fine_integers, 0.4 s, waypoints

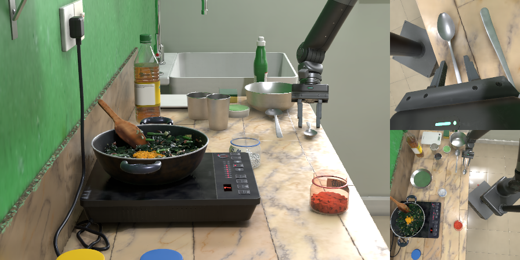R 491 109 17, -32 39 -87, 78 63 0, 42. Camera -666 1654 559, 70 -65 -28, -68 -73 -1
49097,10873,1675,-11444,-23904,-3030,4192

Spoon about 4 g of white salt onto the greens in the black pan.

49099,10873,1682,-11599,-23853,-3075,2687
